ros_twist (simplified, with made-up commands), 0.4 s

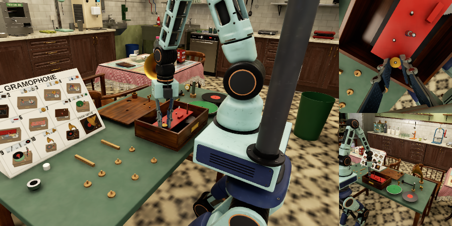R 335 -55 90, -1 0 -100, -66 -75 1, 23. Base. Camera -115 661 530, 46 -78 -42, -85 -52 3

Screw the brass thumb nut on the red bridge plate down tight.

twist: {linear: {x: 0.000, y: 0.000, z: 0.000}, angular: {x: -0.02, y: 0.01, z: -0.33}}
gripper: {position: 0.000}
cmd_vel: {linear: {x: 0.000, y: 0.000}, angular: {z: 0.000}}
